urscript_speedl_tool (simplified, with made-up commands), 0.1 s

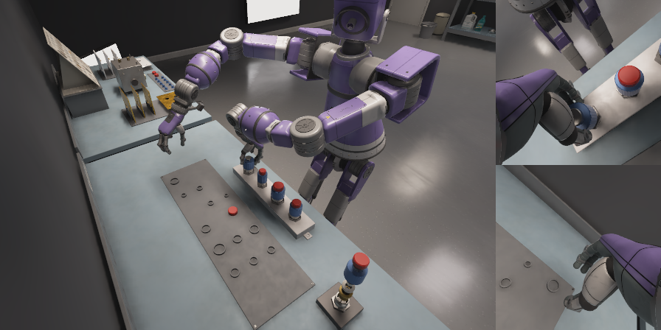R -297 627 851, 1 100 0, -73 1 -69, 50, tips 15 14 124, 24 80 126, 7 79 126, -10 40 66. L -7 710 853, -30 94 -16, -83 -34 -45, 44, tips 15 -16 124, 24 -75 125, 6 -75 125, -10 -42 56. Base. Camera 789, -1 65 76, 100 2 0

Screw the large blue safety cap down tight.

right: speedl(in_tool([0.000, 0.000, 0.000, 0.00, 0.00, 0.00]), a=5)
right: rq_move(121)
right: set_thumb([0.000, 0.000, 0.000])
right: set_index([0.000, 0.000, 0.000])
right: set_middle([0.000, 0.000, 0.000])
right: set_ring([0.000, 0.000, 0.000])
left: speedl(in_tool([0.000, 0.000, 0.000, 0.00, -0.48, 1.32]), a=5)
left: rq_move(177)
left: set_thumb([0.000, 0.000, 0.000])
left: set_index([0.000, 0.000, 0.000])
left: set_middle([0.000, 0.000, 0.000])
left: set_ring([0.000, 0.000, 0.000])
set_base([0.000, 0.000, 0.00])
